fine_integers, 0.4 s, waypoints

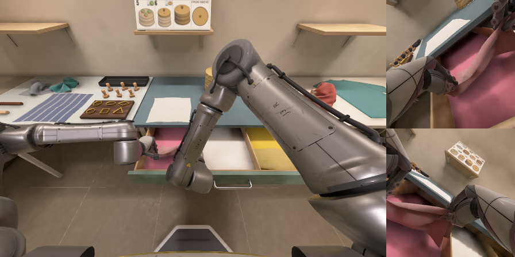R 515 24 798, 62 7 -78, 77 9 63, 0, tips 18 47 133, 25 61 136, 6 60 135, -11 54 131. L 500 203 748, 8 0 -100, -100 0 -8, 0, tips 18 -48 135, 29 -57 137, 6 -57 136, -11 -51 131. Base. Head 0 46. Camera 135 2 1304, 69 0 -72, 0 -100 0
51502,2401,79814,17335,19490,6843,0,1808,4718,13303,2527,6127,13613,646,5958,13481,-1110,5416,13137,49989,20287,74783,-21752,21804,-887,0,1801,-4774,13481,2861,-5706,13652,609,-5714,13609,-1100,-5147,13140,0,0,0,-1,8004

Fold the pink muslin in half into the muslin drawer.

55373,1938,80954,16043,20650,7465,0,2108,7311,11995,2144,4097,12705,605,5191,13135,-1111,5408,13136,53862,20246,79084,-21318,21374,-1809,0,2156,-8052,11875,2037,-3674,12765,565,-4620,13074,-1101,-5194,13130,0,21,2,-1,8000
